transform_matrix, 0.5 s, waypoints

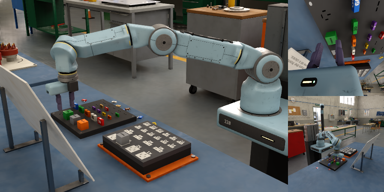R 698 -329 69, 0 -1 -100, -100 0 0, 35. Base. Camera 1204 792 537, -56 -75 -35, -80 60 -2
matrix: -0.003 -1.000 0.005 0.698 -1.000 0.003 -0.011 -0.329 0.011 -0.005 -1.000 0.069; gripper: 0.035
base: 0.000 0.000 0.000

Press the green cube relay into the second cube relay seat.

matrix: 0.006 -1.000 -0.002 0.695 -1.000 -0.006 0.007 -0.328 -0.007 0.002 -1.000 0.051
